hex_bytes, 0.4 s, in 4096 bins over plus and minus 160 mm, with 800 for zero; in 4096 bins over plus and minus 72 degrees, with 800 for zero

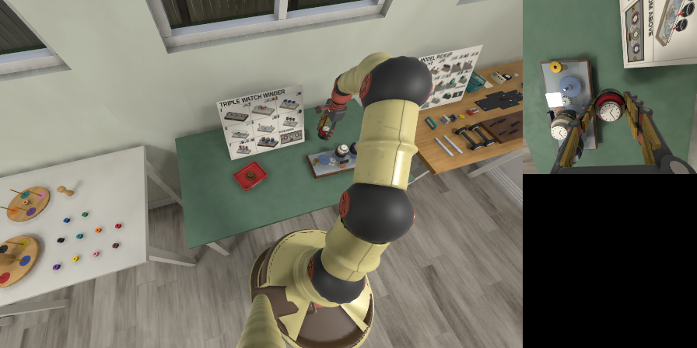R 318 766 645, 0 100 1, -24 -1 97, 57. Base. Camera 887, 0 88 47, 100 0 0

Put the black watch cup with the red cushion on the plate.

8A15457FD8088037FFA0A800800800
